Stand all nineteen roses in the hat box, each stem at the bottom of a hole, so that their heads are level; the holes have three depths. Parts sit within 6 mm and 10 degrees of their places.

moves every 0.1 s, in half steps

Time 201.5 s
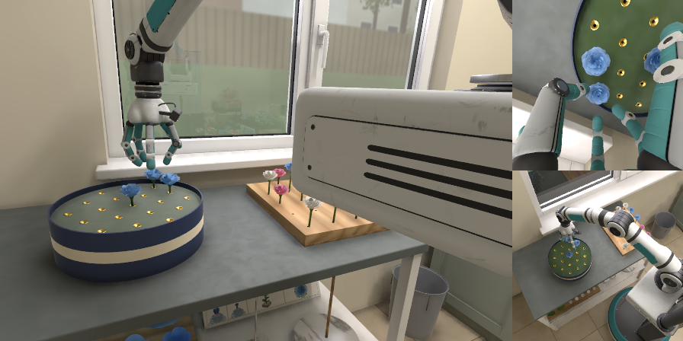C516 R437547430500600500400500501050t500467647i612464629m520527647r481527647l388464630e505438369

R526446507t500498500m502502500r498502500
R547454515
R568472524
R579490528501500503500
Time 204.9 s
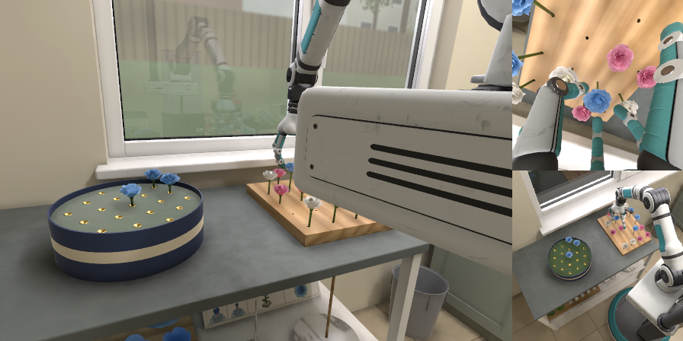C516 R529557467496600501400496501055t500465647i613464629m521529647r479529647l388464630e549429390

hold
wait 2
R501500498t500505500m497497500r503497500
R502500501t500508500m495494500r505494500
Rt500511500m493491500r506492500
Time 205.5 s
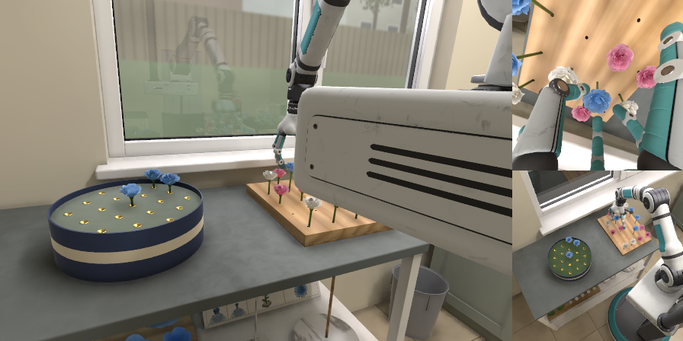C516 R529557467496600501400496501048t500469647i613464629m519526647r481527647l388464630e549429390

Rt500506500m496495500r503495500
Rt500503499m496495499r503495499
Rt500504498m498496498r501498499
Rt500508497i498500502m496494497r503496498l503501503
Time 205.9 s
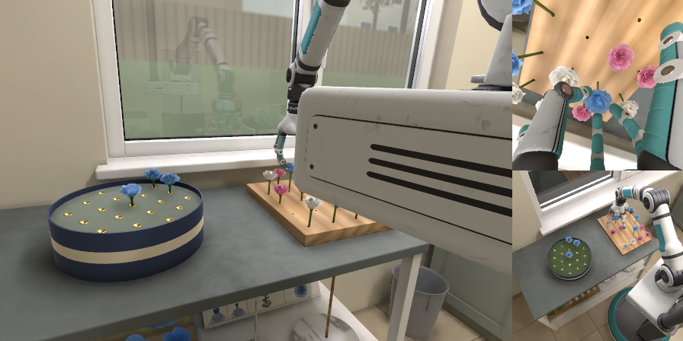C516 R529557467496600501400496501039t500473647i613464629m516523648r483522647l388464630e549429390

Rt500510496i495501504m496493496r504496497l506502505
Rt500509496i494502505
R502488497i494502505m496493497l506502505
R502478497t500506498i494502505m497495498r502497499l506502505
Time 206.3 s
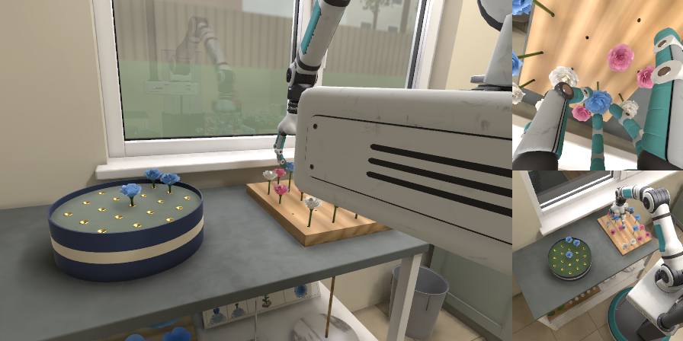C516 R529557467496600501400496501038t500474647i607465634m516523647r484522646l394465635e549428389

R502466497i494502504l506502505
R502456497i494502504m497494498
R504442498i495502504l502500501
R505432496l499500499
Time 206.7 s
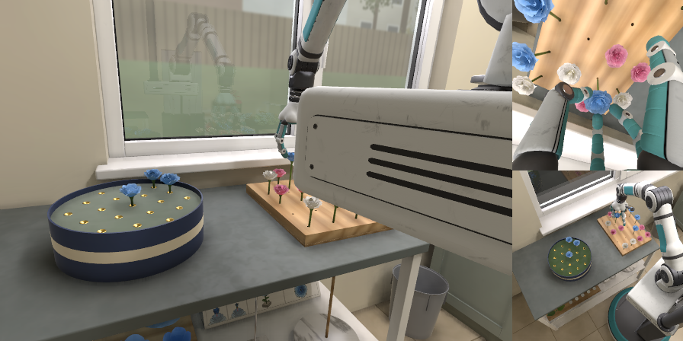C516 R529547467496600502400496501038t500474647i600467639m516523647r484522647l399467639e550423386

R503422495500502500500i496501503l499500499
R495418492t500506497l501501501
R470428484498502499500
R443444474498504499500
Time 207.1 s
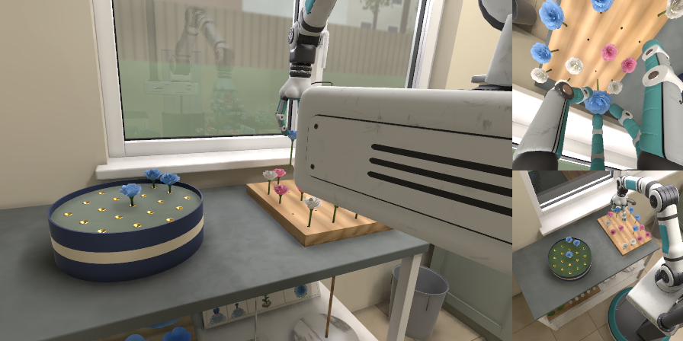C516 R527531465496600501400496502038t500474647i597468641m516523647r484522647l399468639e550415379

R424466467498506499500r503497498l501500500
R416484461l499499499
R413492462500504500500l500500499
R413494462500504500500l502501501
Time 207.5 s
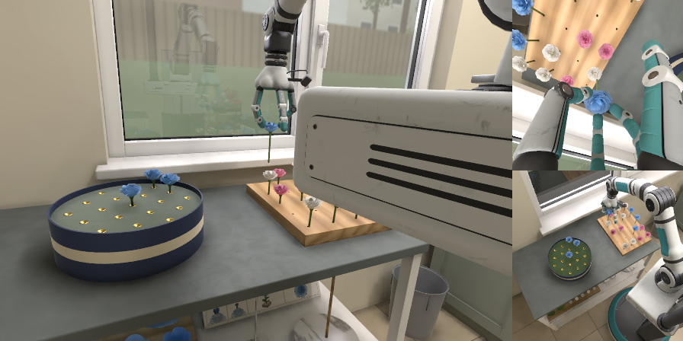C516 R509526457497600501400497506038t500474647i597468641m517523647r484522646l400468639e543412374

R415494463500504500500m496494497r502497499
R415494466500504500500l503501502
R415494466498506499500
R415494463
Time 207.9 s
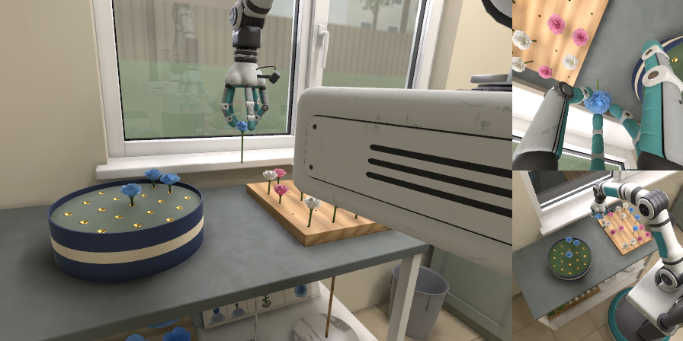C516 R490525449498600501400498510038t500474647i597468641m516523647r484522646l403469641e534413371

R415492463500504500500
R416490464500506500500i499501501r503497498l501500500
R417492467i498501501l501500501
R417496467499504502500m497493497l501500501
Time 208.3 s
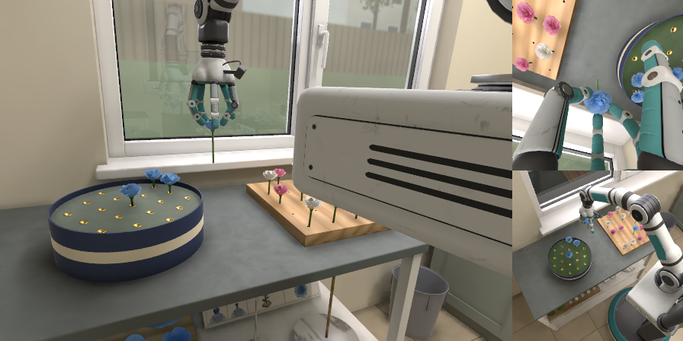C516 R470524442499600501401499513038t500474647i596469642m516523647r484522646l404469642e526415368

R417494467499504502500r503497499l501500501
R417492467498504499500
R415492466500504500500
R415492466500506500500
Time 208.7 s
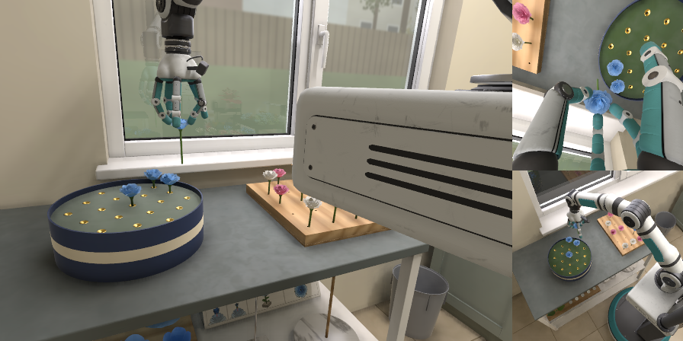C516 R451523434500600500401500516038t500474647i595469642m517522647r484522646l405469643e517420366

R416490464
R418492465499504502500
R421494464499504502500
R427500466500504500500t500507497i499500501m495494497
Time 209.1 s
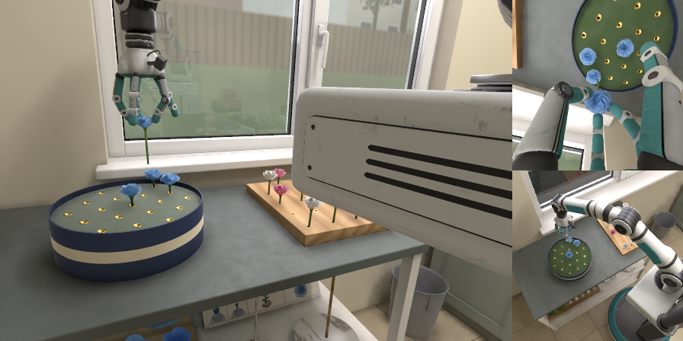C516 R432522426500600500402500520038t500474647i595469642m517522647r484522646l405469643e507428364

R445520475500504500500
R465542485
R485550493m496493497r503496498
R498544496
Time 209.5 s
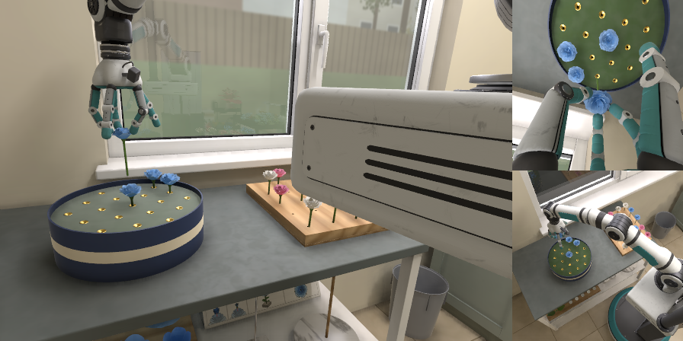C516 R423530422501600500402501522038t500474647i594469643m516523647r484522647l405469643e501437364

R504532498l501500500
R504522498
R503510499
Rt500506498r502497499l502501501
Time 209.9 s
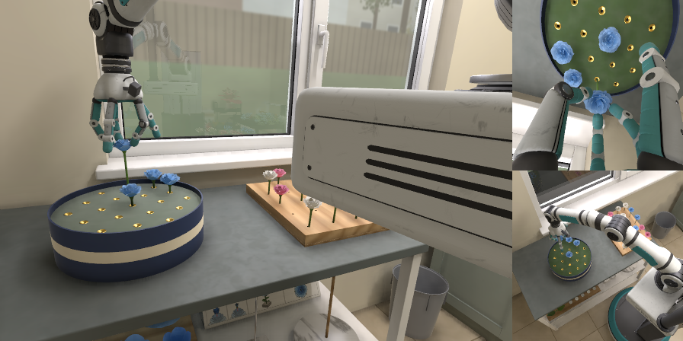C516 R423535422500600500402500522038t500474647i594469643m517523647r484522646l406469643e500439364

Ri501500499m496494498l500501500
Ri502500499l499500499
Rl497499499
hold
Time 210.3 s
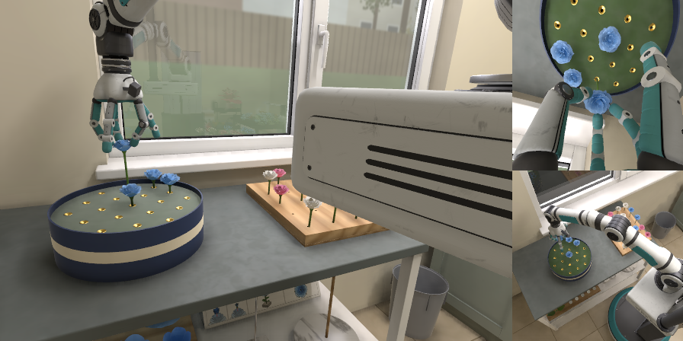C516 R423535422500600500402500522038t500474647i596469642m516523647r484522647l404469642e500439364

R504496500
R506496501i501499499l499500499
Rm496494497l498499499
hold
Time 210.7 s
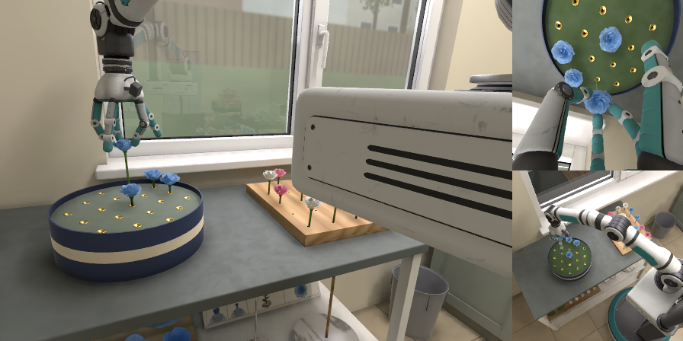C516 R423535422500600500402500522038t500474647i596469642m516523647r484522647l402468641e501439364

Rl500500499
Rm497494497l498499498
R503500499
R501504503501500503500l501500500
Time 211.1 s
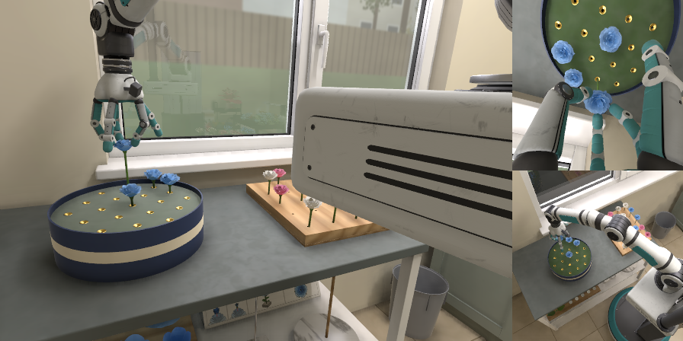C516 R423535422500600500402500522038t500474647i597468641m516523647r484522647l400467639e501439364

R501506503
R502508501
R503510499
R503510499
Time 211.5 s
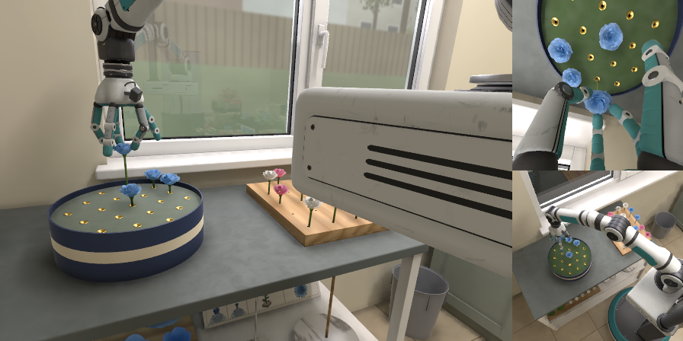C516 R423538423499600500402499522038t500474647i597468641m516523647r484522647l404468641e500440365

R503508499
R503508499
R503508499
R503508499
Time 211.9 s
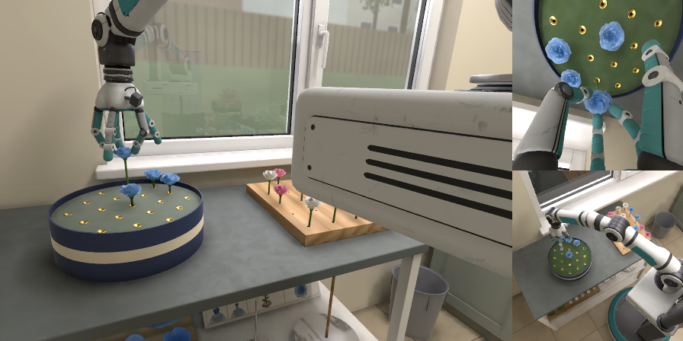C516 R423540423499600500402499522038t500474647i597468641m516523647r484522647l404468641e500441365

R503508499
R503510499
R503510499
R503508499
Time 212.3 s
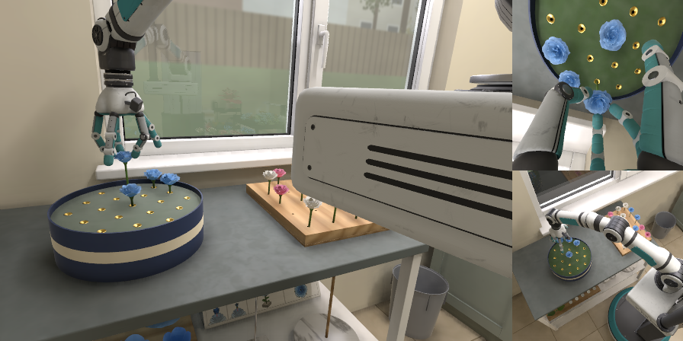C516 R422543423499600500402499522038t500474647i597468641m516523647r484522647l404468641e499442365

R503508499
R503508499
R503506499
R503504499
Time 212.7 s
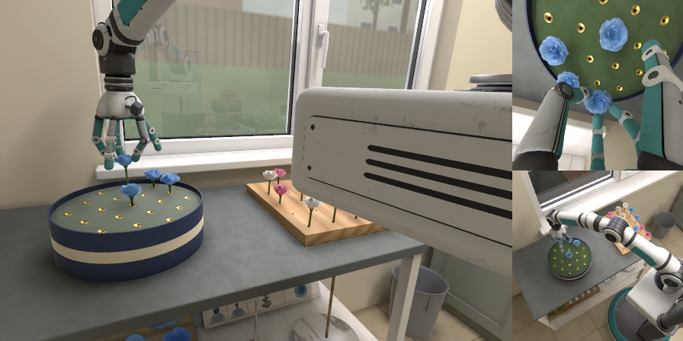C516 R422545423499600500402499522038t500474647i597468641m516523647r484522647l404468641e499444366

R503502499
R504502500
R504502500
R504502500
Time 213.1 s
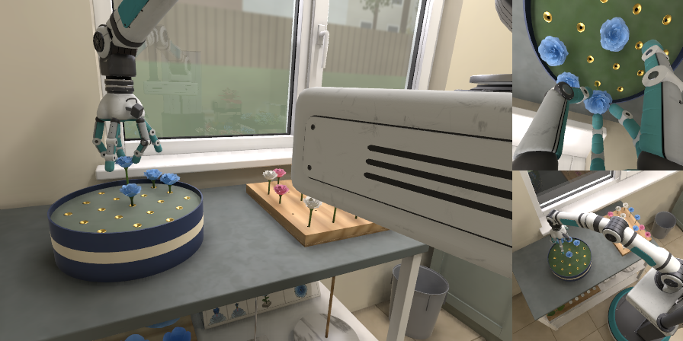C516 R423546423499600500402499522038t500474647i597468641m516523647r484522647l404468641e499444366

R503502499
R503504499
R503506499
R503508499
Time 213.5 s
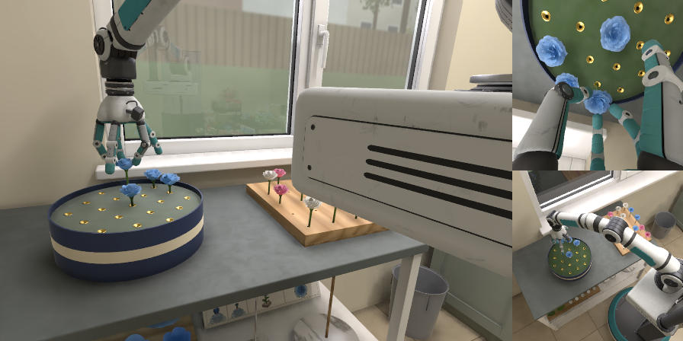C516 R423547423499600500402499522038t500474647i597468641m516523647r484522647l404468641e499445366

R503508499
R503510499
R503508499
R503506499
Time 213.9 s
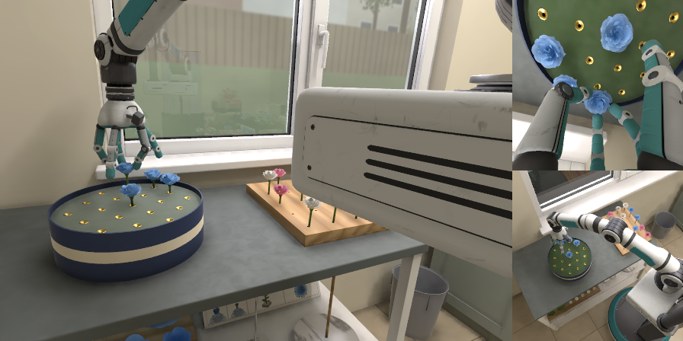C516 R423550423499600500402499522038t500474647i597468641m516523647r484522647l404468641e498446366

R503502499
R503502499
R503502499
R504502498
R504504498
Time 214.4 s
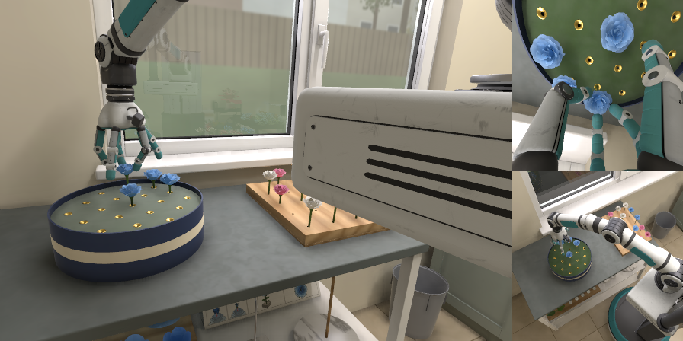C516 R423550423499600500402499522038t500474647i597468641m516523647r484522647l404468641e498447366

R503498499t500508497i498501501m496492497r504497499l502501501
Ri497501502l504501502
Ri496502502l504502503
Ri496501502r503497498l504501502
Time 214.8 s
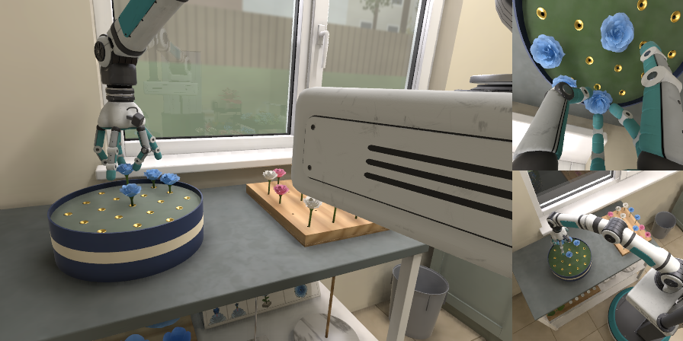C516 R423550423499600500402499522038t500474647i594469643m517522647r485523647l407469643e498447366

hold
hold
R503490499t500506497m496494497r502498499l499500500
R504482500i502500499l497499499
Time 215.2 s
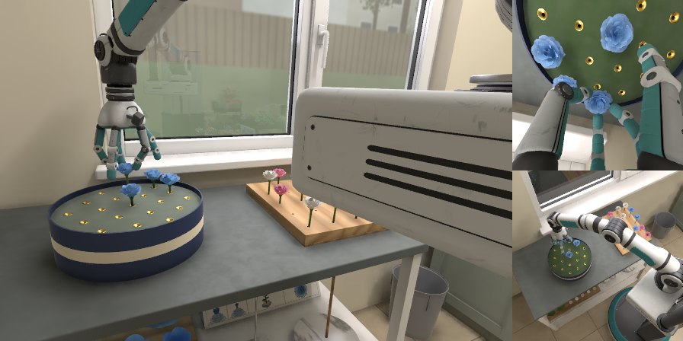C516 R423549423499600500402499522038t500474647i592470644m517523647r485523647l408470644e498446366

R504472500i503499498l496499498
R504464498i504499498l497499498
R504458498
R503454499
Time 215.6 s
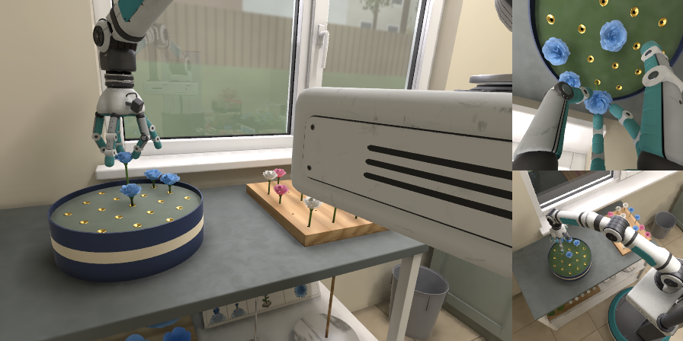C516 R423542423499600500402499522038t500474647i596469642m517523647r485523647l405469642e500442365

R504454500
R503454502
R502456501
R501458498m495494497r501497499l499500500
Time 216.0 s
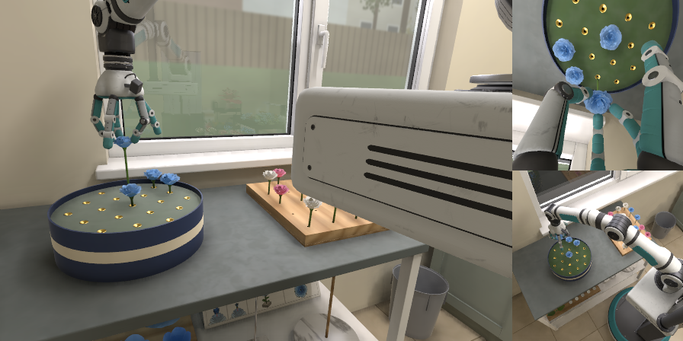C516 R423532423499600500402499522038t500474647i596469642m517523647r484523647l405469642e501438364

R490464494
R478476486
R470492481
R466502479
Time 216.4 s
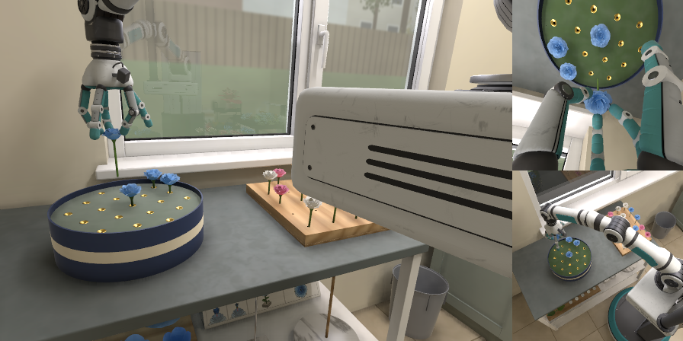C516 R417529420499600500402499522038t500474647i596469642m516523647r484522647l404469642e499439363

R465506480
R467508481
R473512483
R482518487
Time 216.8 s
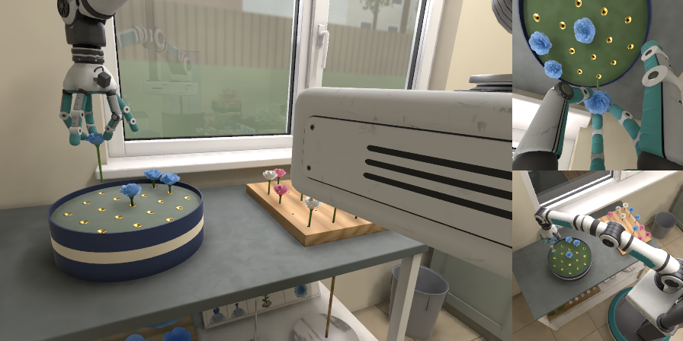C516 R410531416499600500402499522038t500474647i596469642m516523647r484522647l404469642e495447362

R493518493
R501514498
R503506499
hold
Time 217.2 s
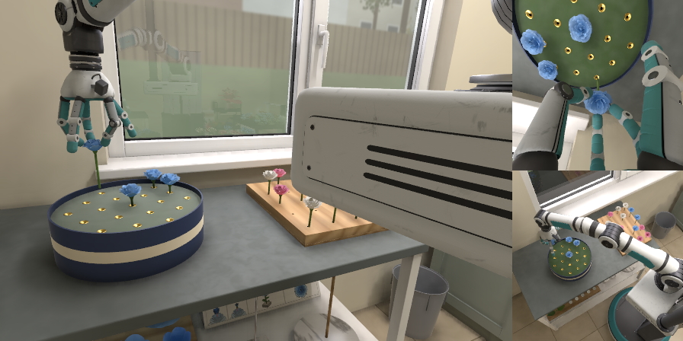C516 R409535416499600500402499522038t500474647i596469642m516523647r484522647l404469642e494450362

hold
hold
R506498499502500501500
R507502500
R507506500502500501500
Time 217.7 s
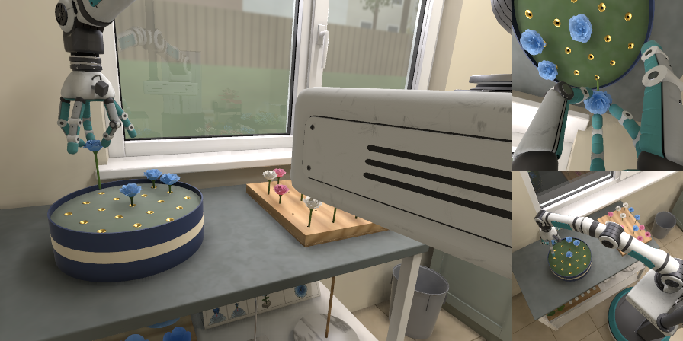C516 R409535416499600501402499522038t500474647i596469642m516523647r484522647l404469642e494448362

R506508499
R504508498t500505498i501500499m497493497r503498499
R504508498
R504508500
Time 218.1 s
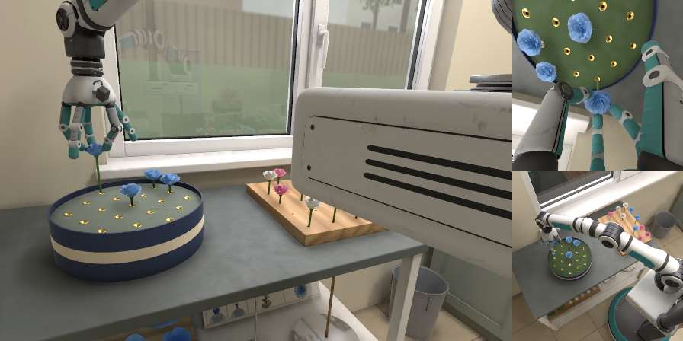C516 R410537416499600501402498522038t500474647i596469641m516523647r484523647l404469642e494449362

R504508500
R504510500
R504510498
R504508498t500506498i499500501m496493497r503497498
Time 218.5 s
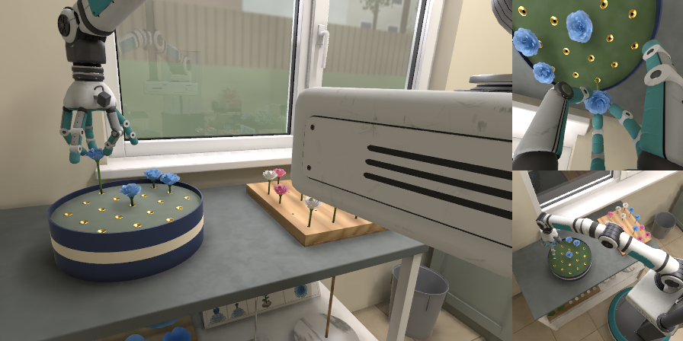C516 R410540416499600501402498522038t500474647i597469641m517523647r484523647l404469642e494450362

R503508499l501500500
R503508499i498500501
R503508499i498501501l501500501
R503508499t500507497l501500501
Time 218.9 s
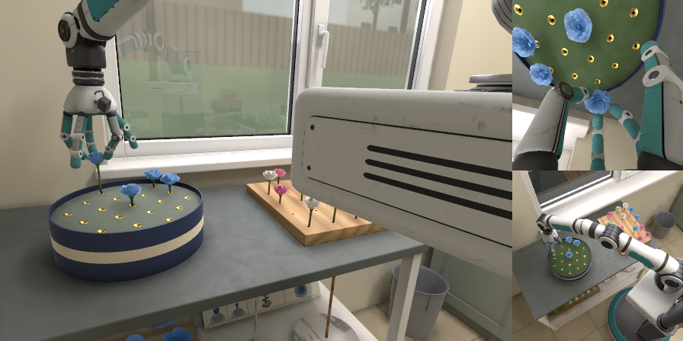C516 R410542416499600501402499522038t500474647i595469642m517522647r485522646l405469642e493451362

R504508500
R506506499
R504504498
R503504499
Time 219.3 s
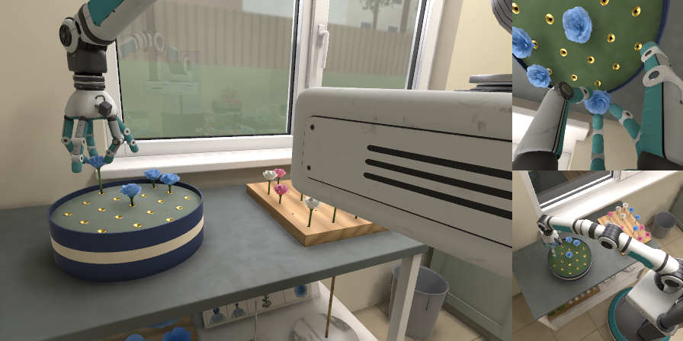C516 R410544416499600501402498522038t500474647i595469642m517522647r485522646l405469643e493452362

R503504499
R503502499
R503502499
R504502498
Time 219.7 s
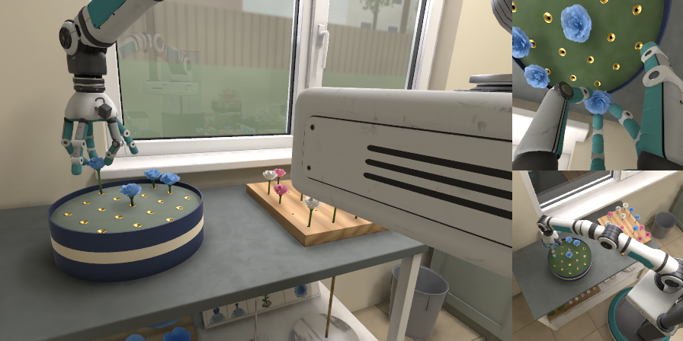C516 R410545416499600501402498522038t500474647i595469642m517522647r485522646l405469643e493453362

R506504499i499500501m495493497r502497499l501501500
R506506499t501508497i498500501r502496499l502501501
R503498499i497501502m495492497l503501501
Ri496501502l503501502
